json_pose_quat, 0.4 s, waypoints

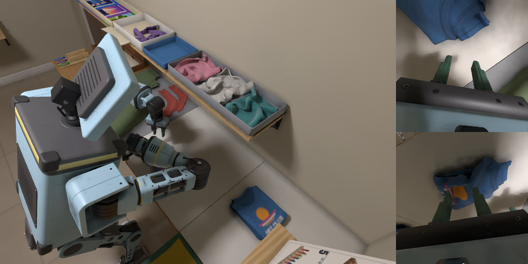R 332 -36 861, 36 -1 -93, 13 99 4, 40. L 455 98 860, -3 -1 -100, -55 84 1, 40. Base. Camera 63 -659 1831, 44 49 -75, 77 -64 3
{"right": {"position": [0.332, -0.036, 0.861], "rotation": [0.181, 0.069, 0.981, 0.010], "gripper": 0.040}, "left": {"position": [0.455, 0.098, 0.860], "rotation": [0.015, 0.286, -0.958, 0.002], "gripper": 0.040}, "base": [0.000, 0.000, 0.000]}

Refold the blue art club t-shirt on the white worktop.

{"right": {"position": [0.322, 0.028, 0.836], "rotation": [0.233, 0.012, 0.972, 0.003]}, "left": {"position": [0.468, 0.049, 0.842], "rotation": [0.024, 0.043, -0.999, 0.000]}}
